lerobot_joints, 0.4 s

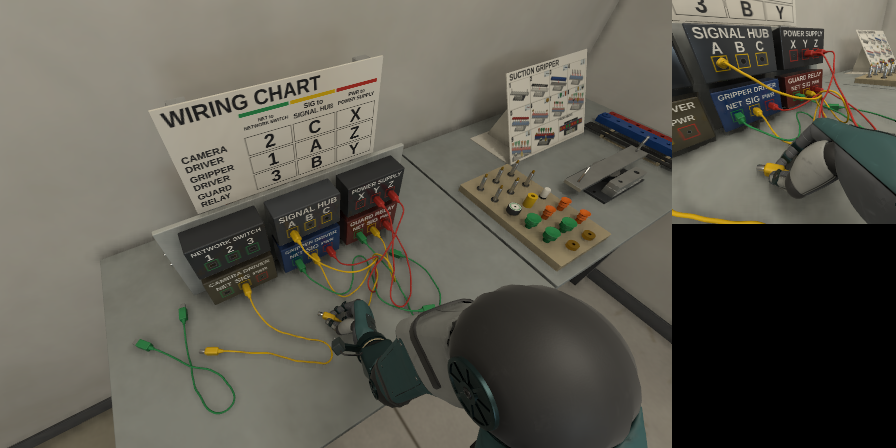R joints -73 34 138 -49 61, 173 490 14, -35 64 -68, 88 48 0, 0, tips 16 37 124, 16 57 125, 7 45 64. Torso joints 598. Base. Head 53 49. Camera -13 235 698, 40 52 -75, 79 -61 0
{"j1.pos": -72.8, "j2.pos": 34.1, "j3.pos": 137.9, "j4.pos": -48.8, "j5.pos": 61.0, "grip.pos": 0, "thumb_x.pos": 15.9, "thumb_y.pos": 36.9, "thumb_z.pos": 123.5, "index_x.pos": 15.9, "index_y.pos": 57.3, "index_z.pos": 125.2, "middle_x.pos": 6.8, "middle_y.pos": 44.6, "middle_z.pos": 63.6, "t1.pos": 598.3, "forward.pos": 0.0, "left.pos": 0.0, "turn_left.pos": 0.0, "pan.pos": 52.6, "tilt.pos": 48.7}

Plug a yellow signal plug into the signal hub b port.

{"j1.pos": -72.5, "j2.pos": 30.5, "j3.pos": 138.9, "j4.pos": -46.4, "j5.pos": 61.5, "grip.pos": 0, "thumb_x.pos": 19.9, "thumb_y.pos": 71.1, "thumb_z.pos": 105.2, "index_x.pos": 23.9, "index_y.pos": 22.2, "index_z.pos": 104.1, "middle_x.pos": 6.7, "middle_y.pos": 44.5, "middle_z.pos": 63.4, "t1.pos": 598.3, "forward.pos": 0.1, "left.pos": 0.0, "turn_left.pos": 0.0, "pan.pos": 52.6, "tilt.pos": 48.6}
